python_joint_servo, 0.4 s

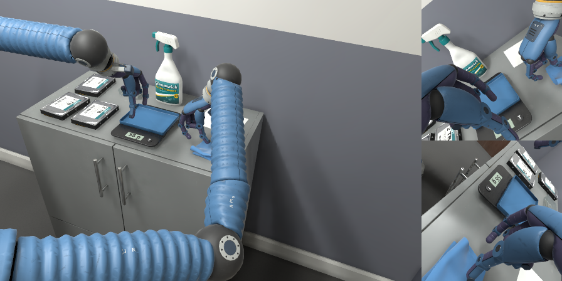R joints 67 47 -37 85 91 -99 -57, 792 -402 839, 0 -12 -99, 4 99 -12, 30, tips 16 9 144, 15 74 142, 6 34 78, -9 32 71. L joints 108 9 -87 99 61 -83 95, 700 -245 961, 1 -20 -98, -100 0 -1, 37, tips 16 -4 144, 15 -78 142, 6 -34 80, -9 -31 70. Torso joints 227. Camera -50 -733 1502, 76 26 -60, 36 -93 5
right.servo_j([1.172, 0.818, -0.653, 1.487, 1.592, -1.725, -1.001])
right.gripper.move(0.030)
right.move_thumb(0.016, 0.009, 0.144)
right.move_index(0.015, 0.074, 0.142)
right.move_middle(0.006, 0.034, 0.078)
right.move_ring(-0.009, 0.032, 0.071)
left.servo_j([1.879, 0.160, -1.516, 1.721, 1.068, -1.450, 1.660])
left.gripper.move(0.037)
left.move_thumb(0.016, -0.004, 0.144)
left.move_index(0.015, -0.078, 0.142)
left.move_middle(0.006, -0.034, 0.080)
left.move_ring(-0.009, -0.031, 0.070)
torso.move(0.227)

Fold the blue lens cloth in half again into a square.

right.servo_j([1.180, 0.826, -0.621, 1.484, 1.637, -1.741, -0.994])
right.move_thumb(0.015, 0.009, 0.144)
right.move_middle(0.006, 0.034, 0.080)
left.move_thumb(0.015, -0.004, 0.144)
